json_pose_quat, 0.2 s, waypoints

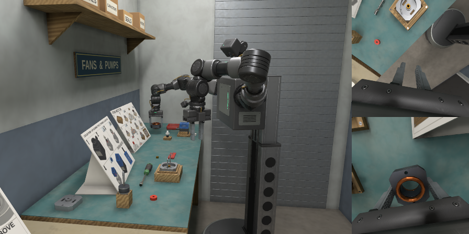R 509 -638 868, 0 0 -100, 99 -12 0, 80. L 368 417 1042, 0 0 -100, -95 -31 0, 27. Base. Camera 573 1539 1344, -10 -98 -19, -99 10 0
{"right": {"position": [0.509, -0.638, 0.868], "rotation": [0.001, -0.748, -0.664, 0.001], "gripper": 0.080}, "left": {"position": [0.368, 0.417, 1.042], "rotation": [0.000, 0.811, -0.585, -0.001], "gripper": 0.027}, "base": [0.000, 0.000, 0.000]}

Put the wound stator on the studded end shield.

{"right": {"position": [0.501, -0.604, 0.914], "rotation": [0.001, -0.755, -0.655, 0.001], "gripper": 0.070}, "left": {"position": [0.367, 0.418, 1.042], "rotation": [0.000, 0.811, -0.585, 0.001]}}
